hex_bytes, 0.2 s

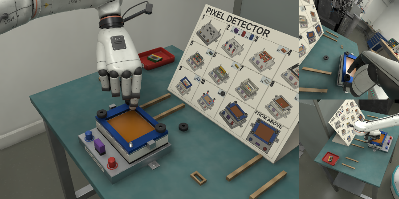R -63 516 716, 0 100 1, 27 1 -96, 21, tips 21 37 176, 21 97 178, 9 62 97, -14 57 87, -31 56 80. Base. Camera 611, -1 59 81, 100 2 0

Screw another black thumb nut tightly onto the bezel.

7F67FC7CE7FC7FC6E3D8780080080080080080080180681C80780081A80180680F800800800
